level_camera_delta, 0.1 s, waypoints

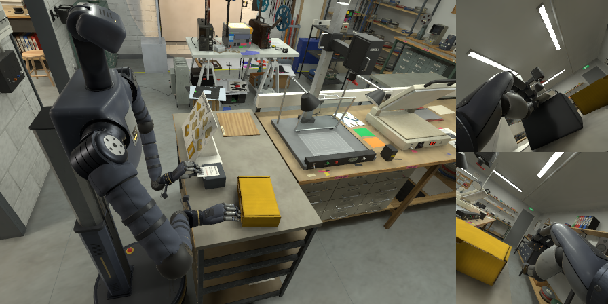R 86 866 647, 77 60 21, 60 -80 5, 36, tips 15 22 124, 21 72 125, 4 73 125, -12 73 122, -27 75 110. L -82 920 948, 95 21 25, -20 98 -5, 0, tips 16 -43 123, 22 -52 125, 4 -53 125, -12 -52 122, -28 -50 110. Base. Camera 1860, 5 63 77, 100 -8 0

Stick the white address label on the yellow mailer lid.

R500500500500500500501t500500500i500500500m500501501r500500500l500500500 L496496499499501500500t505467480i497520490m501510495r500504498l501502499 B500500500
